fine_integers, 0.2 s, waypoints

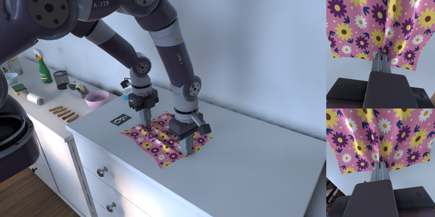R 480 -291 13, 1 0 -100, 98 -19 1, 2. L 519 -83 13, 0 -1 -100, -98 19 0, 2. Camera 4 -630 519, 64 57 -52, 64 -77 -5
47960,-29074,1318,24183,19989,99,167,51870,-8290,1319,19990,-24135,118,200

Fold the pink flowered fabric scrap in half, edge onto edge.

47572,-29110,3015,24182,19993,93,0,51347,-8302,3031,20035,-24091,96,486
